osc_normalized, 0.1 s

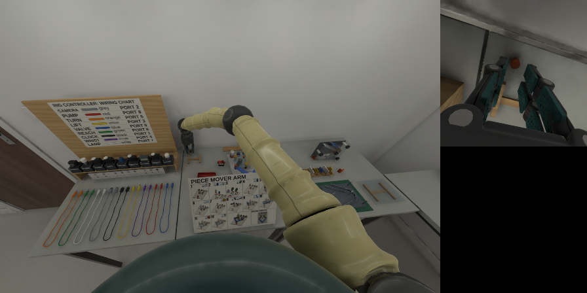R 908 149 41, 2 0 -100, 3 -100 0, 27. Base. Head -5 45. Camera 132 -7 833, 70 -6 -71, -9 -100 0

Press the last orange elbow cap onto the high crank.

[-0.002, 0.001, -0.009, 0.000, 0.000, 0.000, 0.52, 0.000, 0.000, 0.000, 0.000, 0.000]
